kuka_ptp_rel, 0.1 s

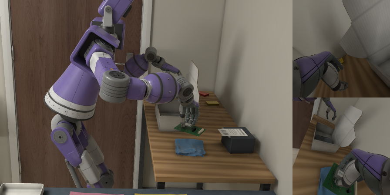R joints 79 76 -68 112 99 -50 -31, 434 -249 126, 1 2 -100, 52 85 2, 31, tips 16 22 124, 21 67 125, 4 68 125, -12 68 121. L joints 17 24 11 139 19 -88 15, 423 283 128, 20 2 -98, -97 -11 -21, 42, tips 15 -19 125, 21 -75 126, 4 -75 125, -13 -76 121. Torso joints 475. Base. Camera 222 -1705 748, 2 94 -33, 100 0 6

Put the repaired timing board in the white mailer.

R: PTP_REL {A1 -0.02, A2 -0.93, A3 0.02, A4 1.32, A5 -0.44, A6 -0.73, A7 -0.48}
R: GRIP(15.7)
L: GRIP(41.5)
